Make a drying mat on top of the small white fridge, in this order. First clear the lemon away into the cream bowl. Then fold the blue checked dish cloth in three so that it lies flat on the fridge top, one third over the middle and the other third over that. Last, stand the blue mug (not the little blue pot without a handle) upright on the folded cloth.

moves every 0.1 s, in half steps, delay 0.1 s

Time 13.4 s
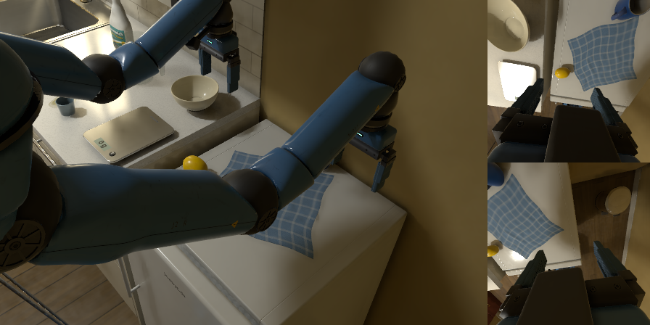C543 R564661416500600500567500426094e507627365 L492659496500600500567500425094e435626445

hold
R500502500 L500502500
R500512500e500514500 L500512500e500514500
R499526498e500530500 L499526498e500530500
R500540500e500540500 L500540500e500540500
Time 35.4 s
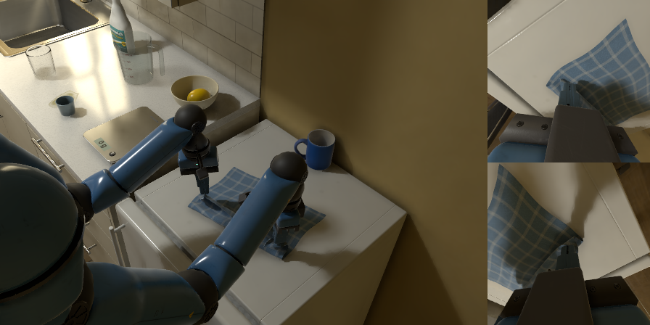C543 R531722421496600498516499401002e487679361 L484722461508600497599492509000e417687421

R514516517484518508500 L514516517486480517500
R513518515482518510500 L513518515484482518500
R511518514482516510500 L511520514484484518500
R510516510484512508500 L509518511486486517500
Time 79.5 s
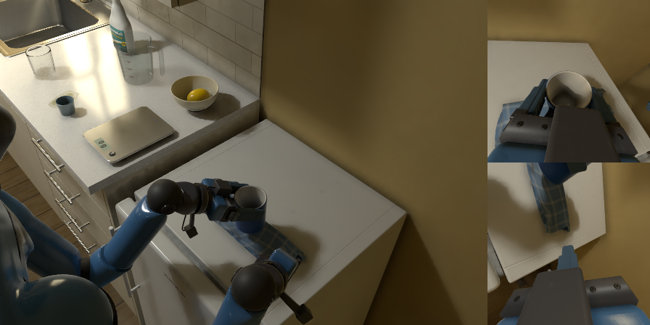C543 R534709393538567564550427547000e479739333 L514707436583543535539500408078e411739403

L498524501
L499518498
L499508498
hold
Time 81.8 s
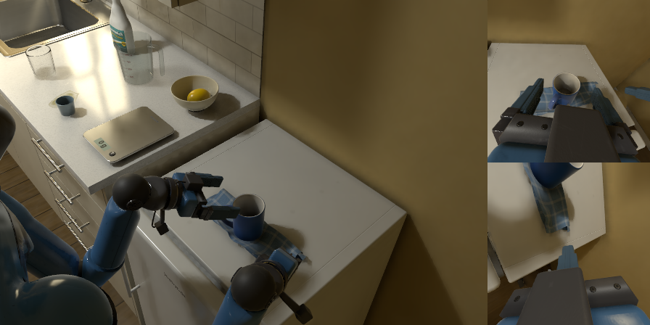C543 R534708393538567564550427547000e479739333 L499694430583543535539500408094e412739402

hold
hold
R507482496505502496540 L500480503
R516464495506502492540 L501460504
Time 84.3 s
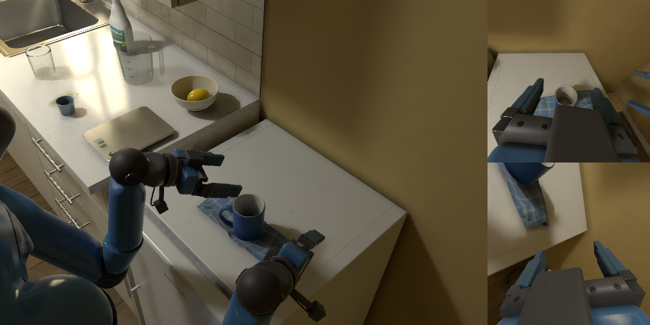C543 R540695390545556569543418539094e487736335 L500680432583543535539500408094e428730406

hold
hold
R500500500
done
